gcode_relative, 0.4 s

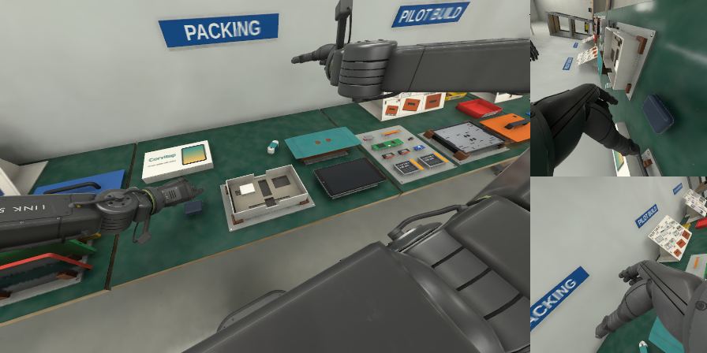R 518 -337 384, 92 28 -27, 29 -96 -2, 81, tips 13 -10 103, 18 89 104, 3 89 105, -11 90 102, -24 88 86. L 495 52 74, 63 -9 -77, 7 100 -6, 53, tips 13 5 104, 13 -84 105, 5 -37 62, -8 -34 56, -18 -33 50. Base. Camera 122 -33 525, 58 -27 -77, -43 -91 0

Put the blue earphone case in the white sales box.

T2 G91 G1 X-13.9 Y5.1 Z-24.6 A1.3 B-1.4 C-2.7 S52.6
